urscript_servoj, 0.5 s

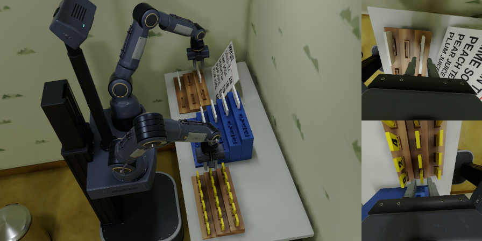R joints 10 24 15 116 -36 48 -60, 401 -217 103, 0 0 -100, -100 0 0, 29. L joints 0 30 -30 92 -4 53 -114, 457 404 117, 0 0 -100, 100 0 0, 28. Torso joints 505. Base. Camera 267 -1039 1370, 3 66 -75, 99 -13 -8
servoj([0.1827, 0.4254, 0.2537, 2.0201, -0.6346, 0.8301, -1.0546]) # right
rq_move(189) # right
servoj([0.0083, 0.5213, -0.5291, 1.6047, -0.0710, 0.9191, -1.9894]) # left
rq_move(190) # left
set_torso([0.505])
set_base([0.000, 0.000, 0.0000])

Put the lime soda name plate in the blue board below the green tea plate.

servoj([0.1823, 0.4268, 0.2532, 2.0196, -0.6352, 0.8299, -1.0540]) # right
servoj([0.0144, 0.5431, -0.5339, 1.6150, -0.0586, 0.8854, -1.9987]) # left
set_base([0.000, 0.000, 0.0002])
